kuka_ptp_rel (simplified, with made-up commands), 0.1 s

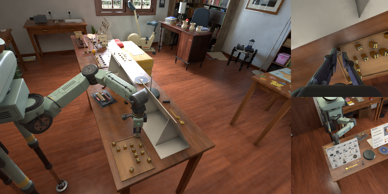R joints -34 106 87 102 -107 -90 -48, 695 -160 54, 0 0 -100, -35 -94 0, 16. Torso joints 549. Base. Camera 457 -680 746, 37 71 -60, 90 -42 6

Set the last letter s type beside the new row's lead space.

PTP_REL {A1 -0.34, A2 -0.23, A3 -0.01, A4 0.19, A5 0.20, A6 0.36, A7 -0.08}
